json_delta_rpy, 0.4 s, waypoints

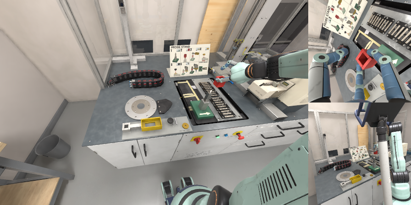R 485 -251 1172, 76 0 -65, -65 0 -76, 51, tips 0 -40 146, 26 15 153, -26 15 153. Base. Camera 53 200 1497, 66 -10 -74, -14 -99 0

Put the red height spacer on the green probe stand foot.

{"arm": {"position": {"x": -0.5, "y": -1.1, "z": 0.2}, "grip": 0.25, "thumb": {"thumb_x": 0.0, "thumb_y": 0.0, "thumb_z": -0.2}, "index": {"index_x": -11.9, "index_y": -2.2, "index_z": -2.7}, "middle": {"middle_x": 11.3, "middle_y": -1.6, "middle_z": -2.5}}, "base": {"forward": 7.3, "left": 25.6, "turn_left": -0.6}}
